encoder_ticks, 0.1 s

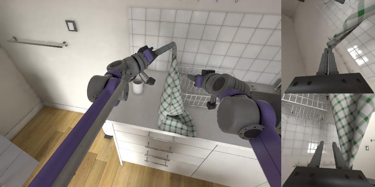R joints -3 -10 89 22 26 -25, 566 -105 345, 86 22 -47, -24 97 0, 30. L joints 0 -4 93 107 43 -54, 571 18 473, 74 -65 15, 50 39 -77, 2. Torso joints 332. Camera 37 18 707, 71 16 -69, 22 -98 0
2012,1938,3059,2298,2348,1762,30,2043,2000,3102,3263,2533,1436,2,332

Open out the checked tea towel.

2015,1930,3051,2304,2349,1755,30,2043,2000,3102,3263,2533,1436,0,332
